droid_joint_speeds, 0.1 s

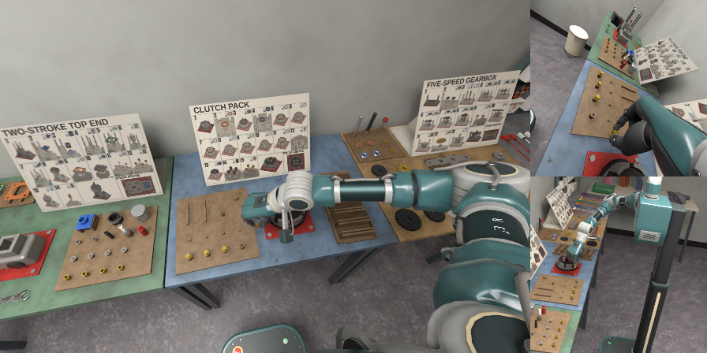R joints 61 52 -95 115 59 -36 -1, 416 -47 906, 4 -1 -100, 35 94 0, 1, tips 15 35 125, 16 57 126, 6 45 63, -10 43 56, -22 42 51. Torso joints 815. Base. Head -11 53. Camera 126 -18 1528, 59 -11 -80, -19 -98 0

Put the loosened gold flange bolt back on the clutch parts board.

[-0.75, -0.26, 0.50, 0.30, -1.63, -0.80, 1.82, 1.00, 0.000, 0.000, 0.000, 0.000, 0.000, 0.000, 0.000, 0.000, 0.000, 0.000, 0.000, 0.000, 0.000, 0.000, 0.000, 0.000, 0.000, 0.000, 0.00, 0.00, 0.00]
